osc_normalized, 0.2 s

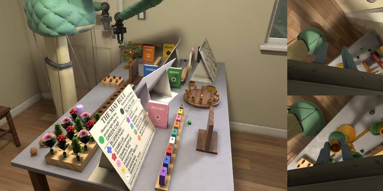R 454 -28 237, 0 0 -100, 100 0 0, 27. L 525 283 292, 0 0 -100, 89 -45 1, 36. Base. Camera -764 -1639 750, 60 64 -47, 73 -68 0

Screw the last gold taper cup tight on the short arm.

[0.020, -0.028, -0.041, 0.000, 0.000, 0.000, 0.70, 0.000, 0.000, 0.000, 0.000, 0.000, 0.000, 0.35, 0.000, 0.000, 0.000]
